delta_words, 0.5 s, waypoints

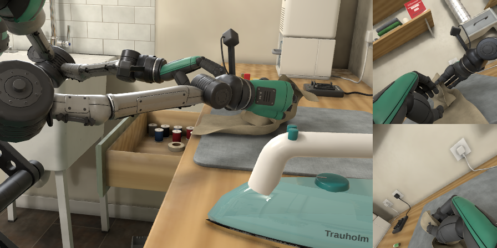R 209 201 880, 31 22 93, 95 2 -32, 0, tips 18 38 125, 22 53 126, 3 52 125, -12 47 122, -27 49 109. L 71 219 904, 71 64 -30, -66 75 5, 26, tips 16 -28 123, 21 -70 125, 4 -69 125, -12 -71 121, -27 -72 109. Camera 471, 1 31 95, 100 -3 0

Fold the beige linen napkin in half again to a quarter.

R right 0t499523491i497485494m501494497r500500499l500500500 L right 13 down 7 tipnear 16 ccw 11 tipleft 7 open 5t499505501i500500501m500499501r500500500l500500500
